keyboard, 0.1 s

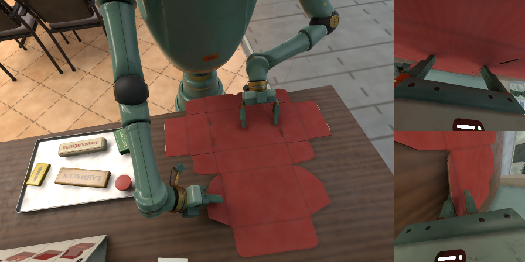R 23 650 129, 77 63 8, 62 -78 9, 24. L 204 664 414, 7 65 -76, 100 0 9, 110. Base. Camera 1482, -4 86 50, 100 5 0

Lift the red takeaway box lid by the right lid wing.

R> x2
